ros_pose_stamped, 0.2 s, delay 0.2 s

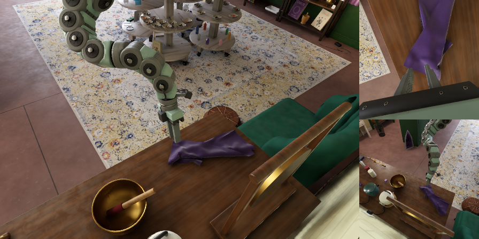R 411 32 57, 29 0 -96, 96 -6 29, 30. Base. Camera 854 -314 775, -52 43 -74, 59 80 5
pose: {position: {x: 0.4109, y: 0.0317, z: 0.0571}, orientation: {x: 0.721, y: 0.678, z: 0.108, w: 0.098}}
gripper: {position: 0.0304}
base: {forward: 0.0000, left: 0.0000, turn_left: 0.000}

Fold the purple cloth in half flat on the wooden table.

pose: {position: {x: 0.4222, y: 0.0343, z: 0.0841}, orientation: {x: 0.614, y: 0.782, z: 0.070, w: 0.078}}
gripper: {position: 0.0209}
